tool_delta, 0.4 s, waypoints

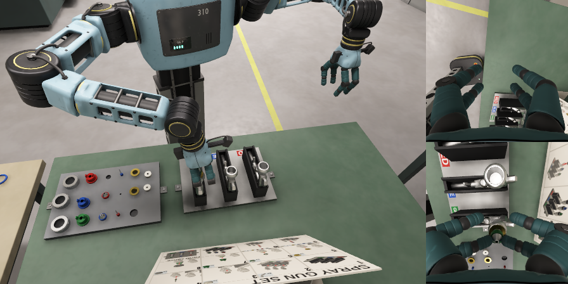R -16 577 376, 20 98 3, 13 0 -99, 34, tips 18 -26 110, 19 25 109, -19 14 103, -19 -15 103. L 407 499 665, 2 100 -9, 31 -9 -95, 49, tips 19 33 131, 19 -33 131, -19 -33 131, -19 33 131. Base. Camera 715, 1 77 64, 100 -1 0

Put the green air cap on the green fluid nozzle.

R487502481500501502501t500500500i500500500m500511506r500491506 L500500500500500500501t500501500i500499500m500499500r500500500 B500500500
